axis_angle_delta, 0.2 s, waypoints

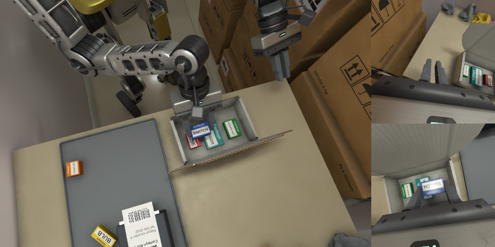R 530 -126 103, 45 -22 -87, -42 -91 1, 51. L 576 135 133, 75 -18 -64, -23 -97 0, 11. Base. Camera 607 -250 642, -20 19 -96, 67 74 1

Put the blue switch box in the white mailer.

right position: 2.4 3.2 -0.4; rotation: 0.29 -0.16 0.94 1.6; gripper: 4.5
left position: 0.0 0.0 0.0; rotation: -0.10 -0.32 -0.94 0.1
base: 0.0 0.0 0.0
